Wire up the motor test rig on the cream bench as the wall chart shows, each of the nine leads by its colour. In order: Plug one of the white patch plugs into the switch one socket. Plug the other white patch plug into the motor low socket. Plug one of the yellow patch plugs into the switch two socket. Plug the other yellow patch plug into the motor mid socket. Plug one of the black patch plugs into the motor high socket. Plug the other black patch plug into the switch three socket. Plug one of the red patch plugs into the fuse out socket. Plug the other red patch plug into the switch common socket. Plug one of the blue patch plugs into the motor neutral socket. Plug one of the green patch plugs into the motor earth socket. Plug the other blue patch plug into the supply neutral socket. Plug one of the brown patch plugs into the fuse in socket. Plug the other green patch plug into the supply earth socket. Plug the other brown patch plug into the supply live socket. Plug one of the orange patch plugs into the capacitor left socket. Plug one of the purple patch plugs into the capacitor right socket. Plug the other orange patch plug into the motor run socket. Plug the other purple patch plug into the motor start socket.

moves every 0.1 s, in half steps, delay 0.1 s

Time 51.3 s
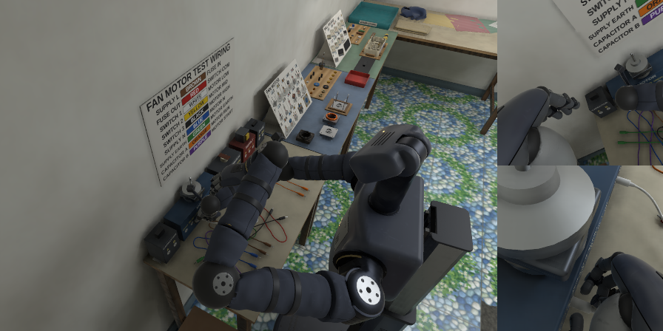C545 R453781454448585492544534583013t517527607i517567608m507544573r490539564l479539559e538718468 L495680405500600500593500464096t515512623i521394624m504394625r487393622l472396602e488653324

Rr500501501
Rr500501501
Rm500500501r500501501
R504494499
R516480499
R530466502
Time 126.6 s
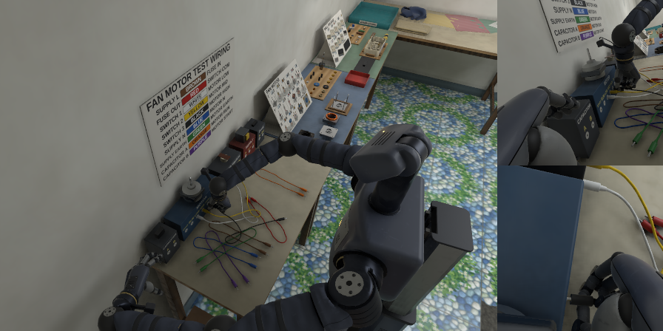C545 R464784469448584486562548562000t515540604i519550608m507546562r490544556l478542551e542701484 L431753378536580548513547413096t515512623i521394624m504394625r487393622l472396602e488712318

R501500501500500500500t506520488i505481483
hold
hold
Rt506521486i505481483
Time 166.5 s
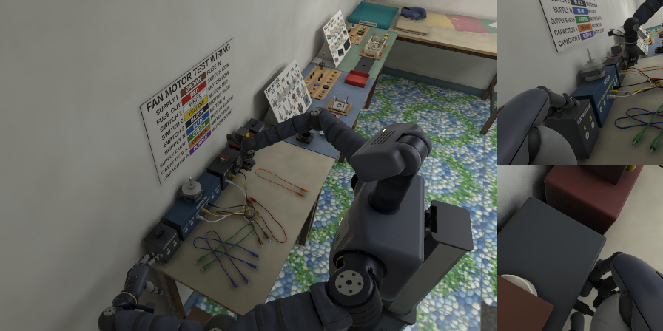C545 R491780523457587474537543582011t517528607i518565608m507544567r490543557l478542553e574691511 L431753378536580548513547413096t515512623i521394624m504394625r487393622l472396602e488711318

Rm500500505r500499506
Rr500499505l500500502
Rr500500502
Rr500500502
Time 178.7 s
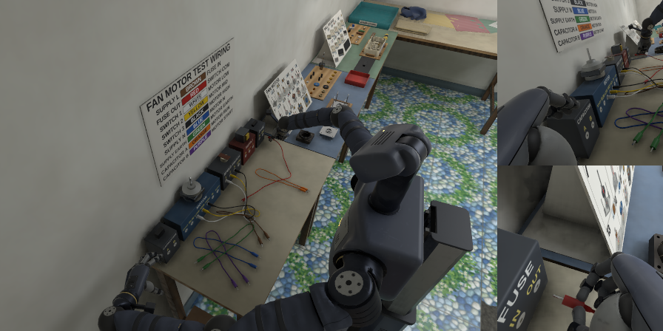C545 R536782587454589504549522585000t518535606i519555608m507545563r490543556l478542552e598693517 L431753378536580548513547413096t515512623i521394624m504394625r487393622l472396602e488712318

R496500513500494500500
R500500503
hold
hold
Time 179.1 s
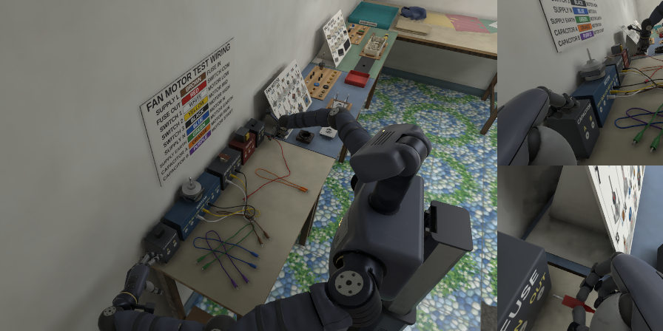C545 R535782589454589502546521586000t518535606i519555608m507545563r490543556l478542552e595695516 L431753378536580548513547413096t515512623i521394624m504394625r487393622l472396602e488712318

R496498499
R490496498499500496500
R487496498497500494500
R489496500
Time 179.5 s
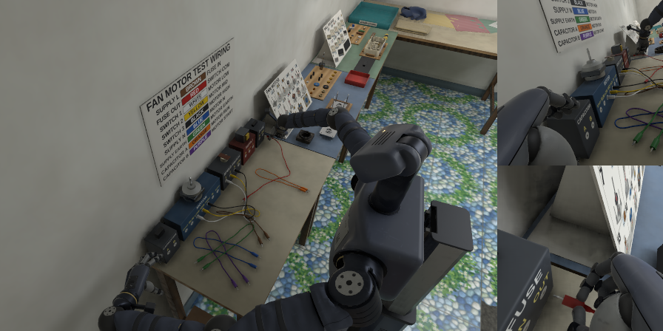C545 R534782589455589502546521586000t518535606i519555608m507545563r490543556l478542552e594695516 L431753378536580548513547413096t515512623i521394624m504394625r487393622l472396602e488712318

R494498500499500499500
hold
hold
hold
R500498500t502516491i503485490m500500501
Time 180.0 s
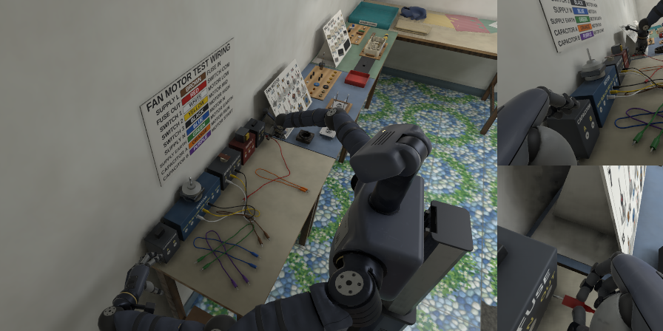C545 R533781589456590501546521586000t518535606i519555608m507545563r490543556l478542552e592695516 L431753378536580548513547413096t515512623i521394624m504394625r487393622l472396602e488712318

R500498503t503521487i504480486
R499498504i504480485
R497500503t503522486l501500499
R497500503m500500499
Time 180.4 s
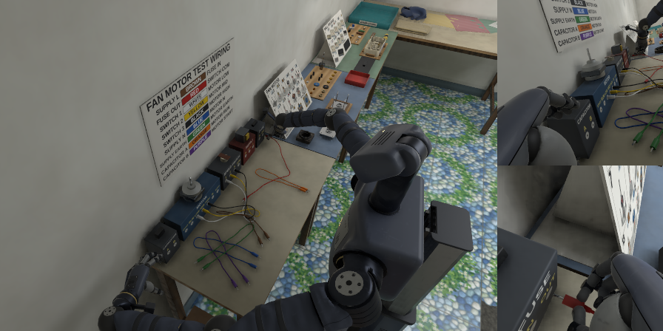C545 R532781589456590501546522586000t518535606i519555609m507545563r490543556l478542552e592695516 L431753378536580548513547413096t515512623i521394624m504394625r487393622l472396602e488712318

R497500503
hold
R499500501
R499498501
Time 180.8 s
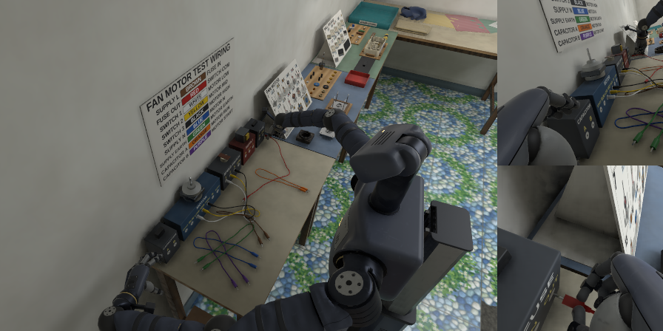C545 R532781589456590501546522586000t518535606i519555609m507545562r490543556l478542551e591696516 L431753378536580548513547413096t515512623i521394624m504394625r487393622l472396602e488712318

R496498501
hold
R496500501
R494500503
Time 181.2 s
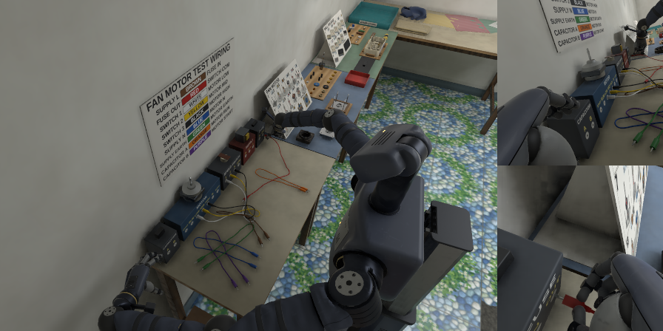C545 R531781590456590501546521586000t518535606i519555609m507545562r490543556l478542551e590696515 L431753378536580548513547413096t515512623i521394624m504394625r487393622l472396602e488712318

hold
R497498503
R497498503
hold
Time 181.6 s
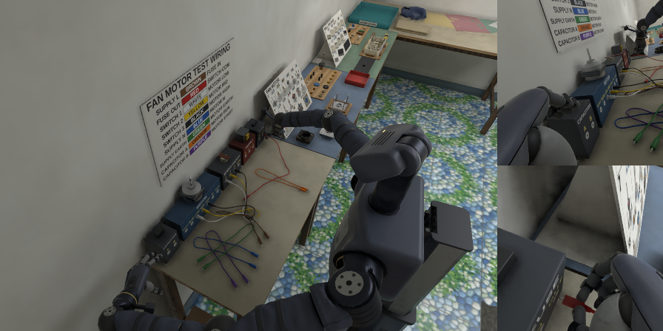C545 R531781590456590501546521586000t517535606i519555609m507545562r490543556l478542551e589696515 L431753378536580548513547413096t515512623i521394624m504394625r487393622l472396602e488712318

R496500501
hold
hold
hold
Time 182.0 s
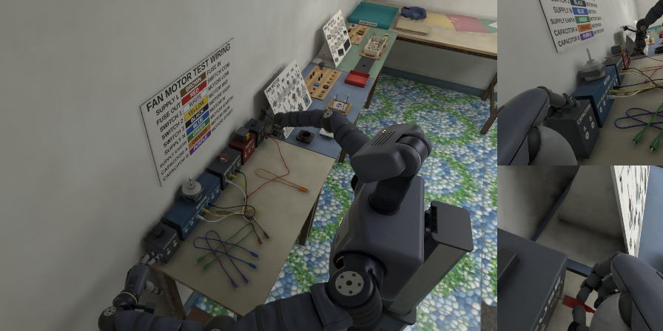C545 R530781590456590501546521586000t517535607i519555609m507545562r490543556l478542551e589697515 L431753378536580548513547413096t515512623i521394624m504394625r487393622l472396602e488712318

hold
R497498503
R494498503
R494500503
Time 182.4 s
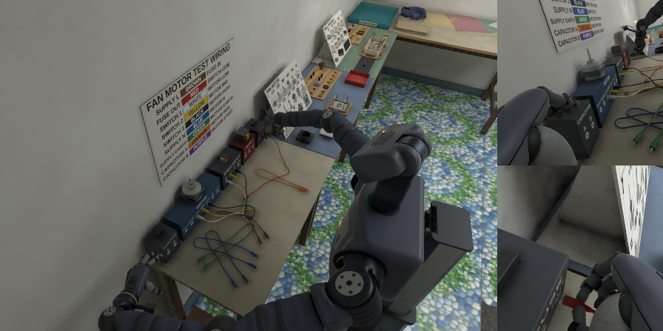C545 R530781590456590501546521586000t517535607i519555609m507545562r490543556l478542551e588697515 L431753378536580548513547413096t515512623i521394624m504394625r487393622l472396602e488712318

R493500504
R491498503
R490498504
R490500504
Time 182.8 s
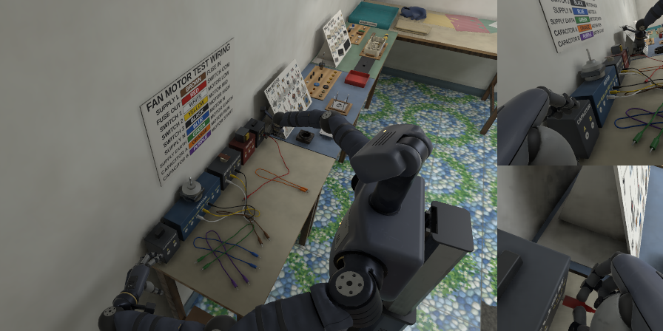C545 R529781591456590501546521586000t517535606i519555609m507545562r490543556l478542551e587697515 L431753378536580548513547413096t515512623i521394624m504394625r487393622l472396602e488712318

R489500503500500500500
R487500504
R486500505
R486500505
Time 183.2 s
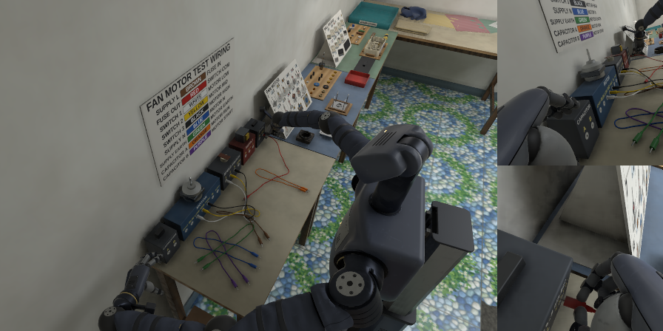C545 R529781591457590501547521586000t515535606i519555609m507545562r490543556l478542551e586698514 L431753378536580548513547413096t515512623i521394624m504394625r487393622l472396602e488712318

R486500505
R484502507
R484502507
R484502507
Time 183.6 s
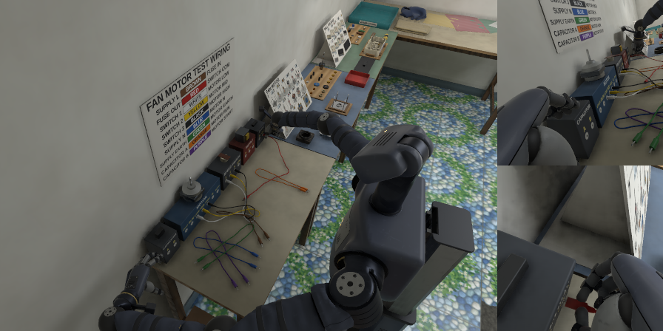C545 R528781592457590501547521586000t514535606i519555609m507545562r490543556l478542551e585699514 L431753378536580548513547413096t515512623i521394624m504394625r487393622l472396602e488712318

R484502507
R483502505
R481502507
R483502505
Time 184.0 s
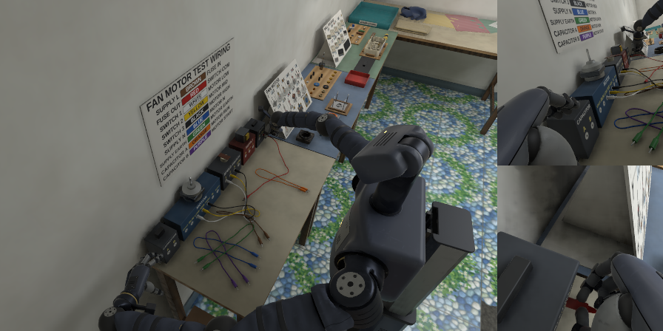C545 R527781592457590501547521586000t514535606i519554609m507545562r490543556l478542551e583700513 L431753378536580548513547413096t515512623i521394624m504394625r487393622l472396602e488712318

R483502505
hold
hold
R489502503
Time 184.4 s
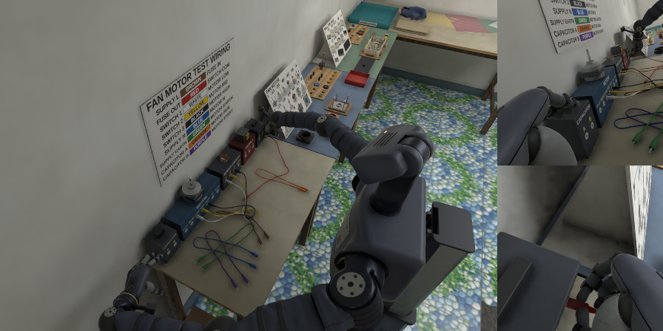C545 R527781592457590501547521586000t513535606i519555609m507545562r490543556l478542551e582700513 L431753378536580548513547413096t515512623i521394624m504394625r487393622l472396602e488712318

R492502500
R496502499
R499502496
R503502494
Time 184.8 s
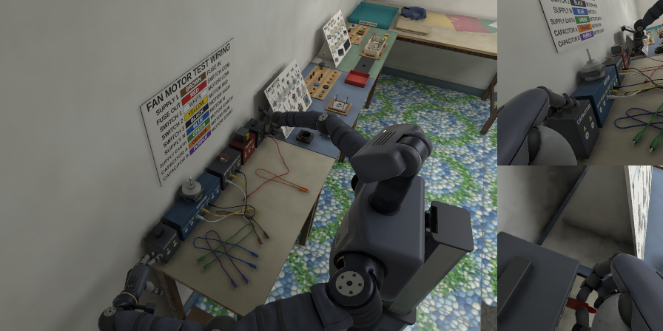C545 R527781592456590502546521586000t514535606i519555609m507545562r490543556l478542551e584699513 L431753378536580548513547413096t515512623i521394624m504394625r487393622l472396602e488712318

R506502494
R506502494
R507500496 L500500500
hold
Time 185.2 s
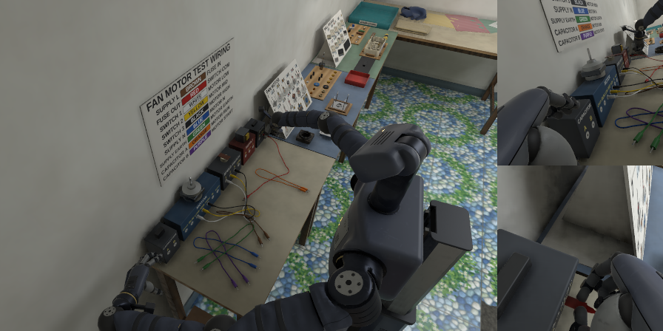C545 R528781591456590501546521586000t516536606i519555609m507545562r490543556l478542551e586698514 L431753378536580548514547413096t515512623i521394624m504394625r487393622l472396602e488712318

hold
hold
R501498499 B500500500
Rt503521487
L501498499
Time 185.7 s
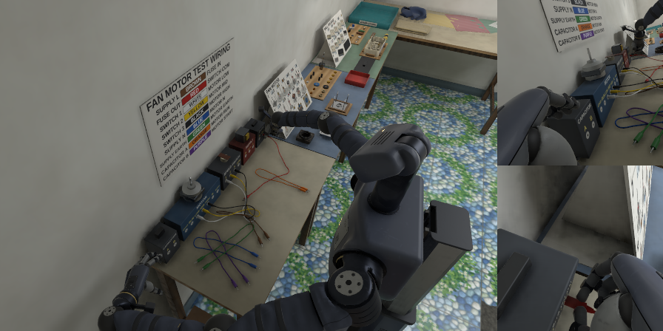C545 R528781591457590501546521586000t516536606i519555609m507545562r490543556l478542551e586698514 L431753378536580548513547413096t515512623i521394624m504394625r487393622l472396602e488712318

hold
R501498499
L501500499
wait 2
Rt502515491i503484489
Rt501505498i501495498
Rt500499500i500501500
